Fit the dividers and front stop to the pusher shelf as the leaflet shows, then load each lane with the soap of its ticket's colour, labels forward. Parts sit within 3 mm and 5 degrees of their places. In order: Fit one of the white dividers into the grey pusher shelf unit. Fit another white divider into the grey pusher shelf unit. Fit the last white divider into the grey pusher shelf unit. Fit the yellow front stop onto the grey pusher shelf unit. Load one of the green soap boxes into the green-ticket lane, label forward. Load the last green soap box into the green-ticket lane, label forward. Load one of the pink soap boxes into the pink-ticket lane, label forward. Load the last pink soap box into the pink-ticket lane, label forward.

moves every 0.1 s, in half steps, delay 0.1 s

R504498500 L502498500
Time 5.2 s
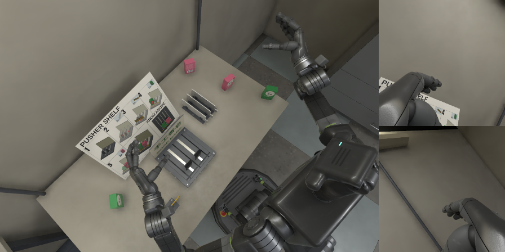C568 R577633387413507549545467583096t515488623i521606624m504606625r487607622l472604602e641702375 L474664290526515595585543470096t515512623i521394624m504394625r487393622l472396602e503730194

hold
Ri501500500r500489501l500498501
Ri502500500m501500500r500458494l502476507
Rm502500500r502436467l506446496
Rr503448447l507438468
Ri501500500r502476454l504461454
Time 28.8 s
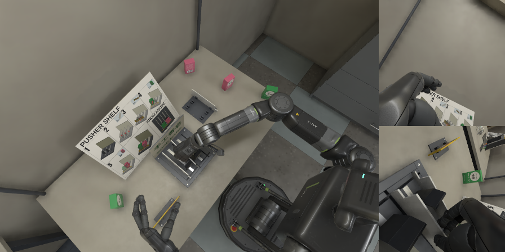C568 R496731307471587539439515422000t515540624i523554625m503552625r490543556l478542550e594683340 L483664249509515598589543485096t515512623i521394624m504394625r487393622l472396602e528730160

R502506496
R500504496500500502500
R504504498494498506500m499488494
R508502506486498510500
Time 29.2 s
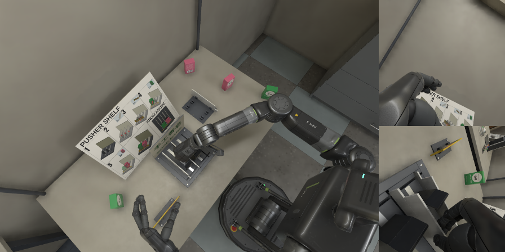C568 R496732307471587539440515421000t516540624i523554625m507553625r490543556l478542550e594684339 L483664249509515598589543485096t515512623i521394624m504394625r487393622l472396602e528730160

R514502508484500510500
R514502506486500506500e520512520
R512504500488500502500
R506508500490500498500
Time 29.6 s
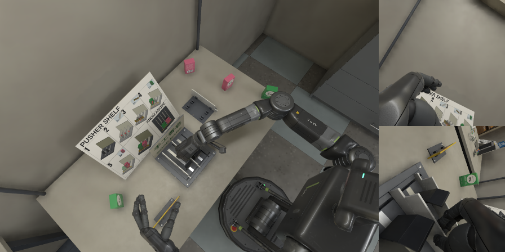C568 R497733308466589531440505420000t516540624i523554625m507552625r490543556l478542550e597687343 L483664249509515598589543485096t515512623i521394624m504394625r487393622l472396602e528730160

R502510502490500496500
R500514504492500496500
R500518504
R500520506
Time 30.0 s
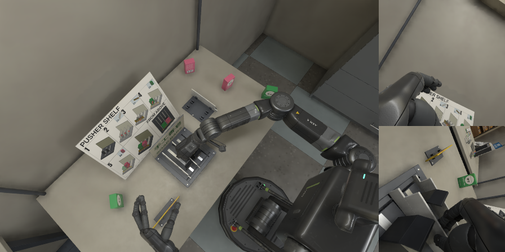C568 R497734307467591525440500420000t515540623i523553625m507553625r490543556l478542550e598689343 L483664249509515598589543485096t515512623i521394624m504394625r487393622l472396602e528730160

hold
R502498502500500500500t502520492m498486492
hold
hold
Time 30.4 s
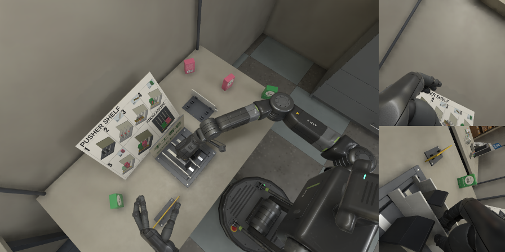C568 R497734307467591525440500420000t515540623i523554625m507553626r490543556l478542550e598689343 L483664249509515598589543485096t515512623i521394624m504394625r487393622l472396602e528730160

hold
hold
hold
R502492500502500500500
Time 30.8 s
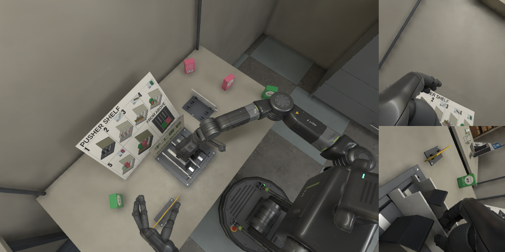C568 R497734307466591525440500420000t515540623i523554625m507553626r490543556l478542550e598689343 L483664249509515598589543485096t515512623i521394624m504394625r487393622l472396602e528730160

R502484500506500498500
R500480500510500496500
R500484500512500496500
R500488498514500496500
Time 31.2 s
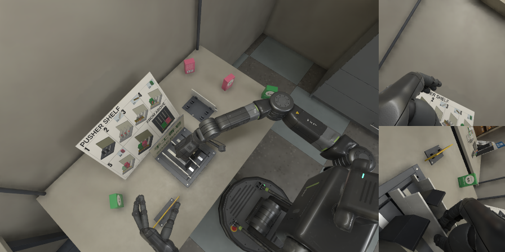C568 R497732308468590529440505420000t515540624i523554625m507553626r490543556l478542550e597687343 L483664249509515598589543485096t515512623i521394624m504394625r487393622l472396602e528730160

R500492498512500496500
R500492500508500498500
hold
hold
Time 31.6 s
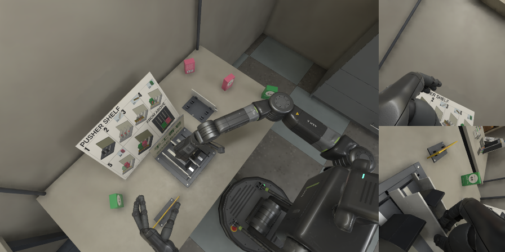C568 R496731308470589535441511420000t515540624i523554625m507553626r490543556l478542550e595684340 L483664249509515598589543485096t515512623i521394624m504394625r487393622l472396602e528730160

hold
R504498500494496504500
R506498502484490514500
R506498504484490516500
R504500504494494510500
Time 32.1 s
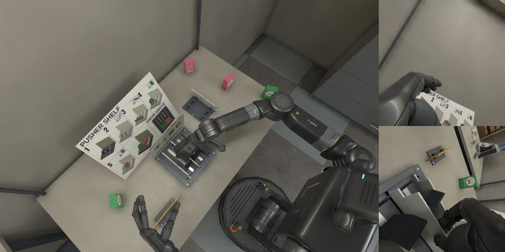C568 R496731307464589528443504418000t515540624i523554625m507553626r490543556l478542550e597686342 L482664249509515598589543485096t515512623i521394624m504394625r487393622l472396602e528730160

R502502498504498504500
R500506496
R500506496
R500506496
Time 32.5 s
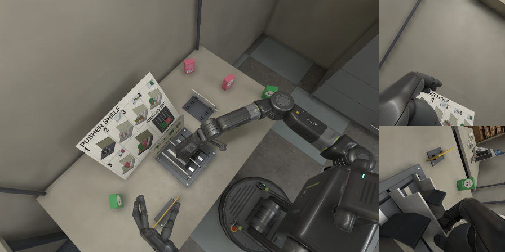C568 R496732307461588528445503417000t515540624i523554625m507553626r490543556l478542550e598688344 L483664249509515598589543485096t515512623i521394624m504394625r487393622l472396602e528730160

R502504498496500502500
R506504504490498508500
R510504508484498512500e524520520
R514506506486498508500e522518518
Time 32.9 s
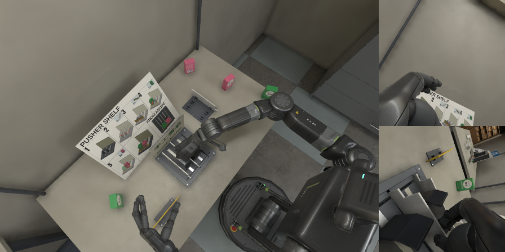C568 R496733307459588525445498416000t515540624i523554625m507553626r490543556l478542550e599690344 L483664249509515598589543485096t515512623i521394624m504394625r487393622l472396602e528730160

R514502502488500504500
R510506498490500500500
R504506502490500498500
R500510502490500496500
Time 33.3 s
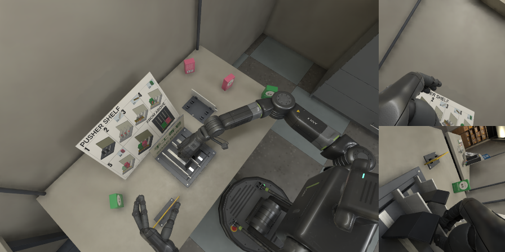C568 R498734307456588518445490417000t515540624i523554625m507553626r490543556l478542550e603693347 L483664249509515598589543485096t515512623i521394624m504394625r487393622l472396602e528730160

R500510504492500496500
R500510502i499491496m498486491
hold
R502500500
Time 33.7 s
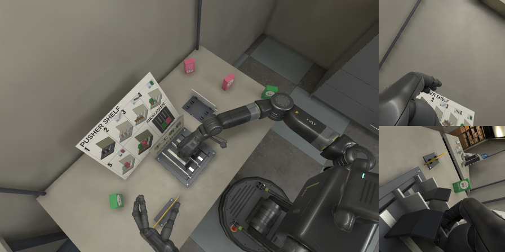C568 R497736308458590514445487417000t515540624i524553625m507553625r490543556l478542550e602696346 L483664249509515598589543485096t515512623i521394624m504394625r487393622l472396602e528730160

hold
Rt502520491i497492497m498486492
hold
Rt501512495i499495498m498492495
R502502500t500502499i501499499m499498499
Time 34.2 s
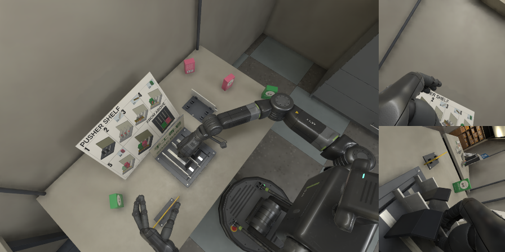C568 R497736308458590514445487417000t515540624i524554625m508552625r490543556l478542550e602696346 L483664249509515598589543485096t515512623i521394624m504394625r487393622l472396602e528730160

Rt500499500i501501500m499501500
Rt500499500i500502500m500502500
R504490502t500498500i500502500m500502500
R506462506t500498500i500503500m500503500
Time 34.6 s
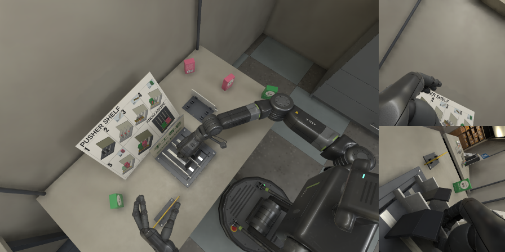C568 R497737308458590514445487417003t515537624i525555625m507554625r490543556l478542550e602696346 L483664249509515598589543485096t515512623i521394624m504394625r487393622l472396602e528730160

R514434518502500500500t500495500i500505500m500506500r500498502l500499502
R530422542502502498500i499504500r500499504l500499503
R546424564504504498500t500498501r500498507l501498506e540456536
R554428580504504498500l501498505e552458540
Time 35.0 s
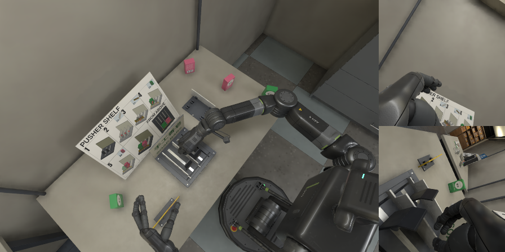C568 R500726313459590515445489418012t515533624i524560625m507560625r490542558l478541553e604692349 L483664249509515598589543485096t515512623i521394624m504394625r487393622l472396602e528730160

R556434586504504496500r500500504l500500502e556464538
R556446592504504496500r500500502l500500502e554474534
R550460600504506496500r500500502e548484528
R544480608504506496500l501499503e546494524
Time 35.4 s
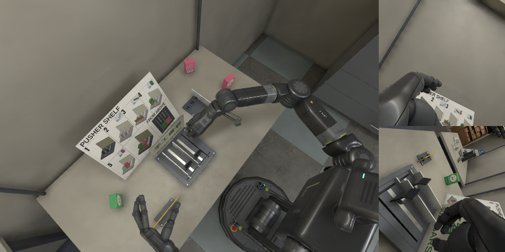C568 R511715330461590519442492419013t515533625i524560625m507561625r490541563l478539557e615685356 L483664249509515598589543485096t515512623i521394624m504394625r487393622l472396602e528730160

R537500612504506496500r500500502l501500502e538504518
R531522612504504496500r500499501e528514512
R525532612504504496500r500499501e518518506
R520540610504504498500e510518504
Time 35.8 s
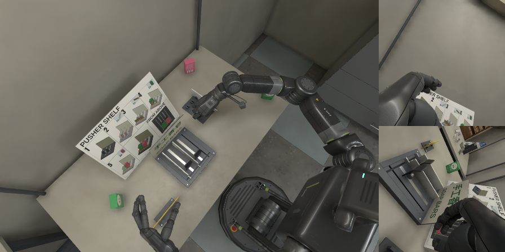C568 R517716351464591522439495421012t515533625i524560625m507561625r490541566l479539559e622685360 L483664249509515598589543485096t515512623i521394624m504394625r487393622l472396602e528730160

R521544612504506498500
R519546612504506498500
R518546606504506496500
R514552586504504498500
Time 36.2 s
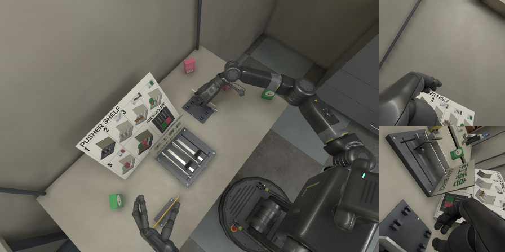C568 R520724372466591525436498423012t515533625i524560625m507561625r490540566l479539559e623689360 L483664249509515598589543485096t515512623i521394624m504394625r487393622l472396602e528730160

R512554560504502498500
R508554530
R504540512
R502522502
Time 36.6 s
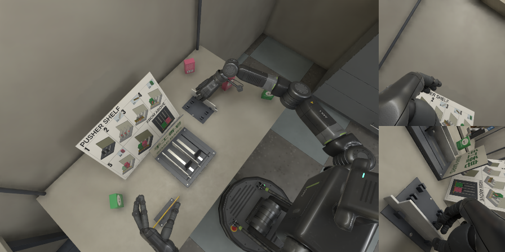C568 R522735382468591527436500423012t515533625i524560625m507561625r490540566l479539559e621693359 L483664249509515598589543485096t515512623i521394624m504394625r487393622l472396602e528730160

hold
hold
Rt500503500i500499500m500498500
Rt500506500i500496500m500495500
Rm500495500
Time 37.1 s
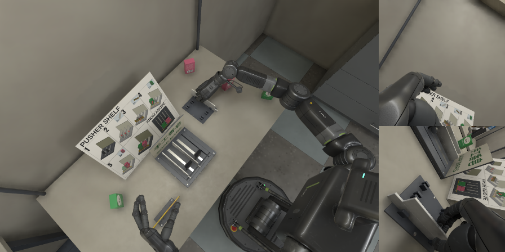C568 R522736383468591528436500424012t515534625i524560625m507561625r490540566l479539559e621695359 L483664249509515598589543485096t515512623i521394624m504394625r487393622l472396602e528730160

Rt500506500i500496500m500495500
Rt500506500i500496500m500494500
Rt500502499i500496500m500499499
Rt500505498i499499499m499498498
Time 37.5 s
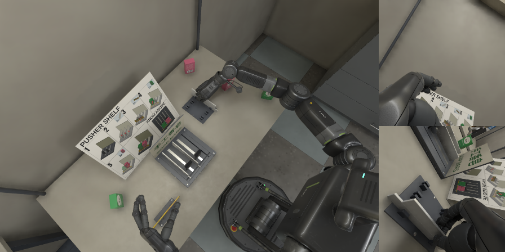C568 R522736383468591528436500424002t515539625i524556625m507555626r490540566l479539559e621695359 L483664249509515598589543485096t515512623i521394624m504394625r487393622l472396602e528730160

Rt501515495i498496498m499494497r500500498l500500499
Rt502523490i498492496m499490495r500500497l500500497
Rt503526489i498489496m499488494
Rr500500497
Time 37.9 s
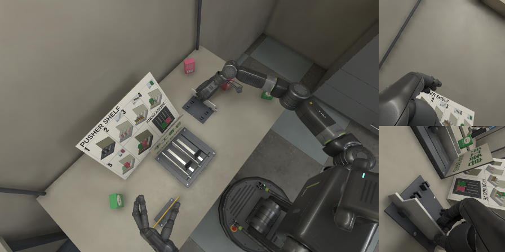C568 R522737383468591528435500424000t515541625i523556625m506555626r490540564l479539558e621695359 L483664249509515598589543485096t515512623i521394624m504394625r487393622l472396602e528730160

Rt503523489i497489495m499487493r500500497l501501498
Rl501501498
R504484500r500500497l501501498
R502468498m498488494l500500498
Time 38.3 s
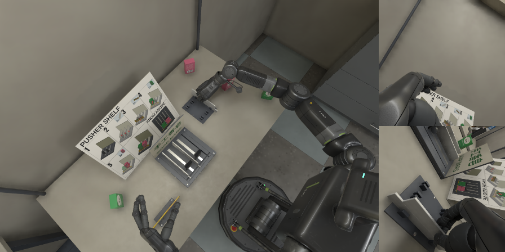C568 R522737383468591527436500424000t515541624i523555625m508555625r490540561l479540555e621695359 L483664249509515598589543485096t515512623i521394624m504394625r487393622l472396602e528730160

R502452476m497488494r500501497l500500498e512474508
R502446448
R502450416r500501498l500501498
R500460398
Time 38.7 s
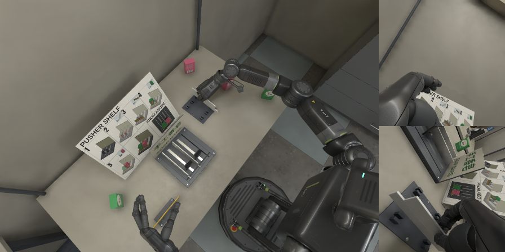C568 R522730378468591528435500424000t515542624i523555625m506555625r490541558l479540553e623691360 L483664249509515598589543485096t515512623i521394624m504394625r487393622l472396602e528730160

R500468390
R499470386t503523490r499501499l500501499
R499468386e502474502
R499470384
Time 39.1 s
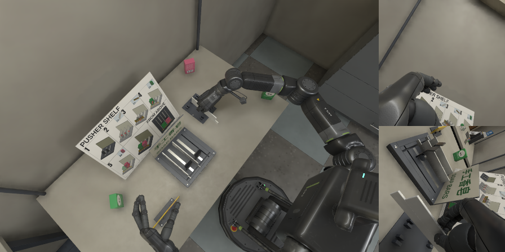C568 R521723359468590528435501424000t515542624i523555625m506554625r490541557l478541551e627688362 L483664249509515598589543485096t515512623i521394624m504394625r487393622l472396602e528730160

R499468388
R499470388
R497470388
R492472390
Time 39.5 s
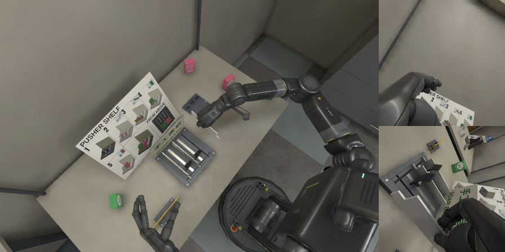C568 R521718337468591528435501424000t515542624i523555625m506554625r490542556l478542551e624683361 L483664249509515598589543485096t515512623i521394624m504394625r487393622l472396602e528730160

R464482414500500500500e442476470
R434502450502500500500e430486460
R434534482508500498500
R456566496512500496500t502523490r500501499
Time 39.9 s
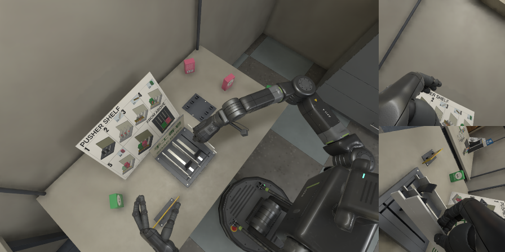C568 R514715320468590529435501424000t515542624i523555625m506554625r490542556l478542551e614679356 L483664249509515598589543485096t515512623i521394624m504394625r487393622l472396602e528730160

R482578502516500496500
R494568504514500498500
R498542500510500500500
R500518500
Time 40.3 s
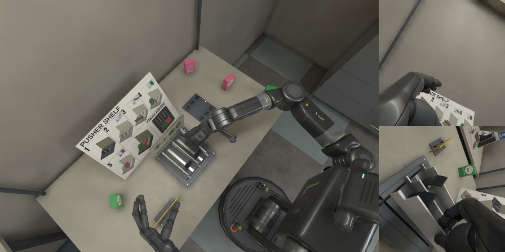C568 R508728320471589536435510424000t515541624i523555625m506554625r490543556l478542551e608683352 L483664249509515598589543485096t515512623i521394624m504394625r487393622l472396602e528730160

hold
hold
hold
R504498500502498500500
R504502500508492498500
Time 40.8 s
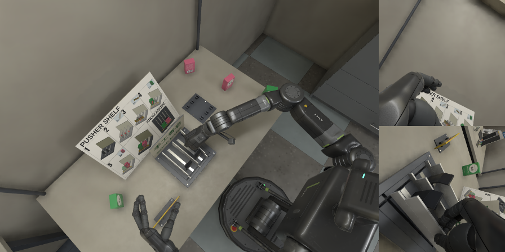C568 R508730320471588538435511425000t515541624i523555625m506554625r490543556l478542551e607684351 L483664249509515598589543485096t515512623i521394624m504394625r487393622l472396602e528730160

R504504498512488498500
R504506498
R502506498t501523490
R500506496
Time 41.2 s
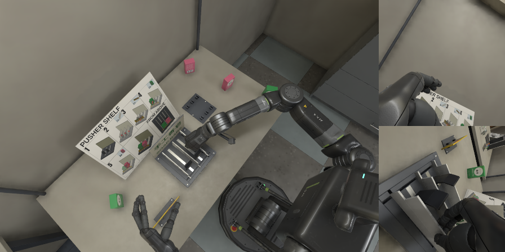C568 R508731320469586541440516422000t515541624i523555625m506554625r490543556l478542551e606684351 L483664249509515598589543485096t515512623i521394624m504394625r487393622l472396602e528730160

R500504496498500502500
R504502502492500506500
R510502508486500510500
R514504508484498510500
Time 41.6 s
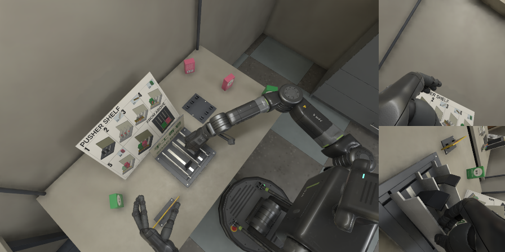C568 R508733320468586539439512421000t514541624i523555625m506555625r490543556l478542551e607685351 L482664249509515598589543485096t515512623i521394624m504394625r487393622l472396602e528730160

R514504504486498506500
R510506500488500502500
R506506500490500498500
R502508502490500496500
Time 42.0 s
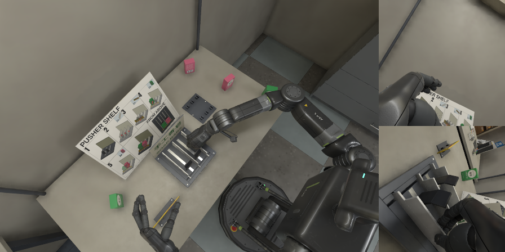C568 R509734320464588531440503420000t514541624i523555625m506554625r490543556l478542551e611689354 L483664249509515598589543485096t515512623i521394624m504394625r487393622l472396602e528730160

R500508506492500496500e498502498
R498508504
R500506504
hold
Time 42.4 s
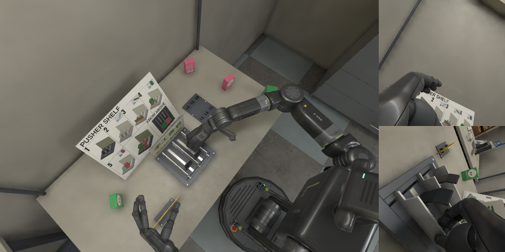C568 R509736321466590527440501420000t514541624i523555625m506554625r490543556l478542551e611690354 L483664249509515598589543485096t515512623i521394624m504394625r487393622l472396602e528730160

hold
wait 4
Li501500500r500508501l500501501
Li502500500m501500500r500538496l502520507
Lm502500500r502563471l505552499
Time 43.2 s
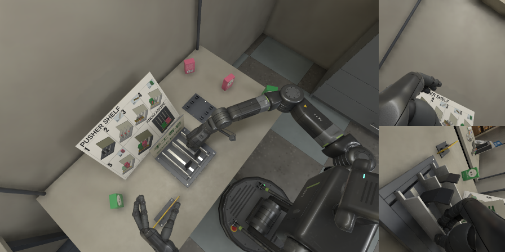C568 R509736321466590527440501420000t514541624i523555625m506554625r490543556l478542551e611690354 L483664249509515598589543485096t515512623i521394624m504394625r487395622l472396602e528730160

Li502500500r502555450l507563472
Lr502529451l505543452
Lr501506472
Ll500500481
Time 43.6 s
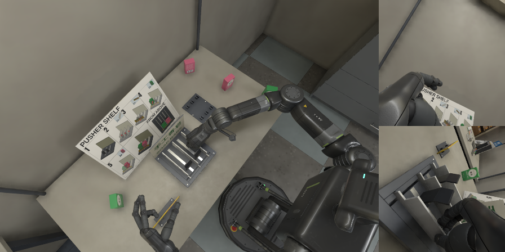C568 R509736321466590527440501420000t514541624i523555625m506554625r490543556l478542551e611690354 L483664249509515598589543485096t515512623i524395624m506394625r489460577l479461580e528730160

Lr501499497
R502500500t500512496i500494498m500494497 L502506498494502500500t500495501i500508501m500506500r500499498l501500498
Rt499500500i500499500m500499500 L500522494486504502500t500489501i500514501m500511500
Rt500499500i500501500m500501500 L496538490474506502500t500489501i500514501m500512500r500500499
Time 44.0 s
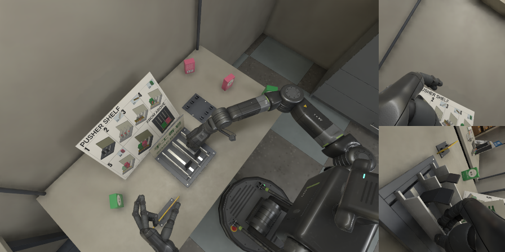C568 R509736321466590527440501420000t514541624i523555625m506554625r490543556l478542551e611690354 L483664249510516598589543484096t515511623i524396625m506395625r490460567l479461561e528730159

Rt500499500i499502500m500502500 L494552486466506502500t500487500i500511500m500512500
R504484502t500499500i500503500m500503500 L492558484462508502500t500488500i500511500m500512500
R508456504t500498500i500503500m500503500 L494562484460508504500t500487500i500511500m500512500
R524432518498506502500t500494499i500505500m500504500r500499504l500499503 L494562484460508504500t500487500i500511500m500512500
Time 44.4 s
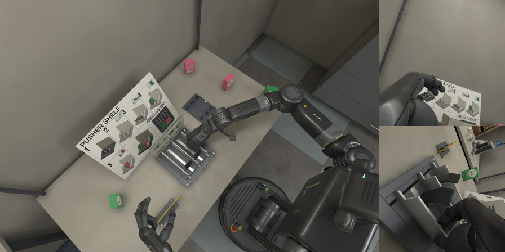C568 R509736321467590527440501420004t514539625i523558625m506557625r490543556l478542551e611690354 L481674247513535593588540473069t515496624i524414626m506411625r490460566l479461560e529726154

R552428540494516504500t501494500i500504500 L494562486460508504500t500488500i500512500m500512500
R576432560490526508500t501496500i501501500r500498507l501498506 L494564486458508502500t500490500i500512500m500512500
R588436570486528510500r500499504l500499503e606476548 L494562488458508502500t500491500i500513500m500512500
R590440570486528508500l500500503 L494562486458508504500t500491500i500506500m501511500
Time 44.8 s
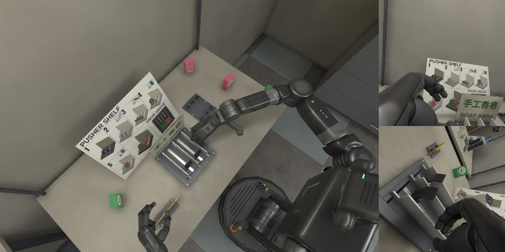C568 R517724327466590527433497426013t515533624i523562625m506561625r490541560l478541554e621685359 L479688243517558580585532458039t515481624i524428626m506426625r490460566l479461560e530721150

R588440570486528508500r500500502l500500502 L492564486460510504500t500491500i500505500m501505500
R590442568488528508500r500500502 L492564486460510504500t500497500m500504500
R590442570488528508500r500500502 L492564486460508502500t500496500
R594446568488530508500r500500502l501500501 L494564486460508502500t500496499i499503499m500504499l500500499
